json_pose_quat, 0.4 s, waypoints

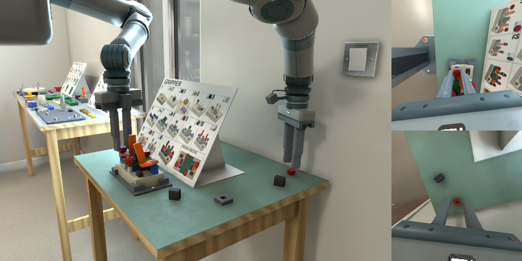R 725 -251 43, 0 0 -100, 39 92 0, 40. L 311 47 90, 0 -1 -100, 99 17 0, 24. Base. Camera -1 -802 367, 55 80 -25, 83 -56 0
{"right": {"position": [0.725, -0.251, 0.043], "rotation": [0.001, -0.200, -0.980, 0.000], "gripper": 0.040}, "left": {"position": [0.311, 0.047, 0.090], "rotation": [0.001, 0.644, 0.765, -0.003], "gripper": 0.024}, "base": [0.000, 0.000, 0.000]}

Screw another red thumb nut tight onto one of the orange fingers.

{"right": {"position": [0.725, -0.252, 0.043]}, "left": {"position": [0.311, 0.046, 0.090], "rotation": [0.000, 0.729, 0.684, -0.003], "gripper": 0.039}}
